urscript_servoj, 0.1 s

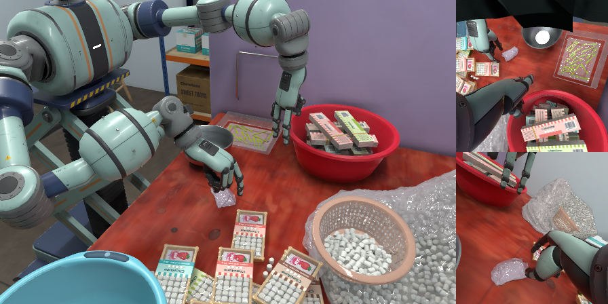R joints 58 43 -61 118 36 -87 61, 554 -158 51, 5 0 -100, 100 2 5, 12, tips 15 37 125, 21 93 126, 6 35 74, -10 32 70. L joints 102 -2 -96 40 91 -91 -87, 691 62 185, 49 56 -67, 38 56 74, 0, tips 55 -103 75, 27 -144 97, 5 -41 64, -18 -145 97. Torso joints 229. Camera 816 -736 575, -32 77 -55, 92 39 0
servoj([1.0172, 0.7480, -1.0596, 2.0566, 0.6248, -1.5193, 1.0682]) # right
rq_move(223) # right
set_thumb([0.015, 0.037, 0.125]) # right
set_index([0.021, 0.093, 0.126]) # right
set_middle([0.006, 0.035, 0.074]) # right
set_ring([-0.010, 0.032, 0.070]) # right
servoj([1.7824, -0.0297, -1.6816, 0.6971, 1.5930, -1.5939, -1.5141]) # left
rq_move(255) # left
set_thumb([0.055, -0.103, 0.075]) # left
set_index([0.027, -0.144, 0.097]) # left
set_middle([0.005, -0.041, 0.064]) # left
set_ring([-0.018, -0.145, 0.097]) # left
set_torso([0.229])

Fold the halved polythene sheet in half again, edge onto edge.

servoj([0.9667, 0.7826, -1.0761, 2.1035, 0.5329, -1.4373, 1.0713]) # right
rq_move(224) # right
set_thumb([0.015, 0.036, 0.124]) # right
set_middle([0.006, 0.034, 0.075]) # right
set_ring([-0.010, 0.032, 0.069]) # right
servoj([1.7821, -0.0303, -1.6816, 0.6956, 1.5930, -1.5937, -1.5151]) # left
set_index([0.027, -0.143, 0.097]) # left
set_ring([-0.018, -0.144, 0.097]) # left
